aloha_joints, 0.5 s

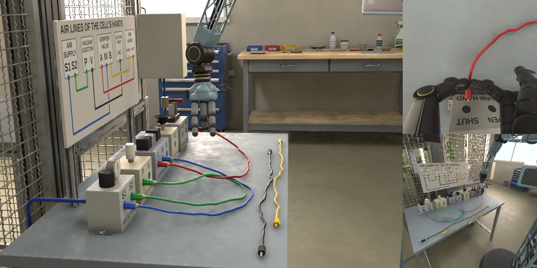R joints 43 75 5 80 1 32 -119, 613 -415 56, -3 15 -99, 21 97 14, 0, tips 0 -13 158, 30 103 172, 0 9 161, -30 111 167. Torso joints 864. Base. Camera 874 1393 493, -13 -96 -24, -99 14 -2
[0.743, 1.313, 0.089, 1.403, 0.015, 0.551, -2.085, 0.00, 0.000, -0.013, 0.158, 0.030, 0.103, 0.172, 0.000, 0.009, 0.161, -0.030, 0.111, 0.167, 0.864, 0.000, 0.000, 0.000]

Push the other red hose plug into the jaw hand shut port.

[0.734, 1.345, 0.090, 1.329, 0.012, 0.592, -2.076, 0.00, 0.000, 0.005, 0.145, 0.030, 0.099, 0.175, 0.000, -0.020, 0.139, -0.030, 0.102, 0.173, 0.864, 0.000, 0.000, 0.000]
